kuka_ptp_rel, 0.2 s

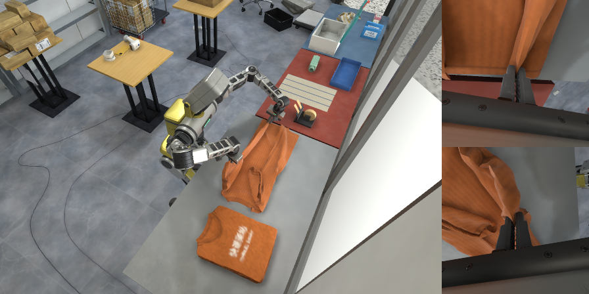R joints 145 35 -131 125 -45 58 170, 313 -101 145, -7 19 -98, -95 30 13, 4. L joints 102 67 -110 96 -79 95 -66, 385 379 32, -27 0 -96, -96 5 27, 4. Torso joints 284. Base. Camera 622 -901 1391, -26 55 -80, 90 43 1

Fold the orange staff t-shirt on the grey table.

R: PTP_REL {A1 -2.77, A2 -1.23, A3 -0.04, A4 -4.50, A5 -0.11, A6 0.94, A7 -2.65}
R: GRIP(0.0)
L: GRIP(3.9)
